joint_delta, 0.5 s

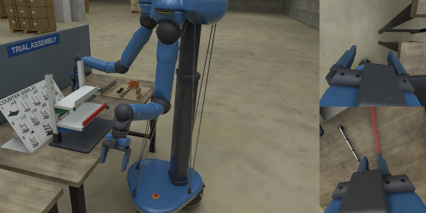R joints 30 24 75 19 -95 -74, 567 -412 841, 23 25 -94, 73 -69 -1, 30. L joints 45 0 112 0 -92 6, 379 512 861, 24 25 -94, 77 -64 3, 94. Torso joints 685. Base. Camera 436 1386 1537, -25 -87 -42, -97 25 4

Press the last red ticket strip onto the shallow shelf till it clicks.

R500514474501512495500 B500500500
